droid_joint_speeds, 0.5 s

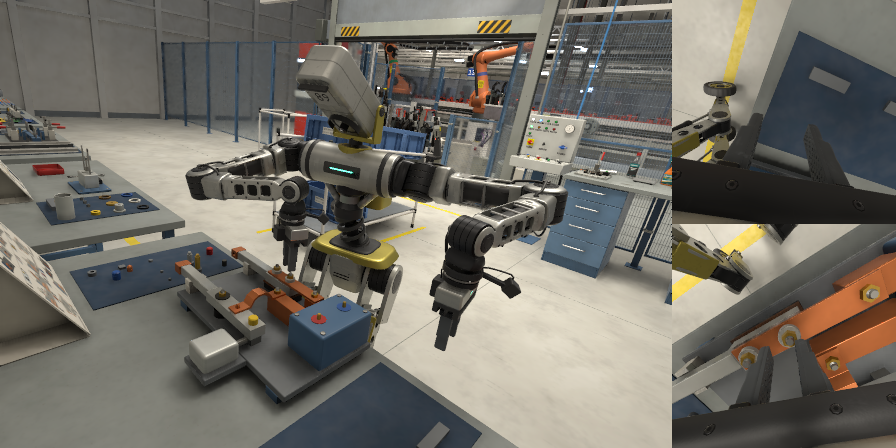R joints 75 22 -84 124 -101 98 133, 291 -32 134, 0 0 -100, 53 85 -1, 25. L joints 118 79 -121 105 -86 85 -71, 389 414 167, 0 0 -100, 100 -9 0, 45. Torso joints 426. Base. Camera 1031 489 588, -83 -44 -34, -50 86 10

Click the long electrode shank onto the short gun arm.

[-0.07, -0.03, -0.09, -0.07, -0.12, -0.08, -0.16, 1.00, 0.00, 0.00, 0.00, -0.01, 0.00, 0.00, 0.00, 0.59, 0.000, 0.000, 0.000, 0.000]
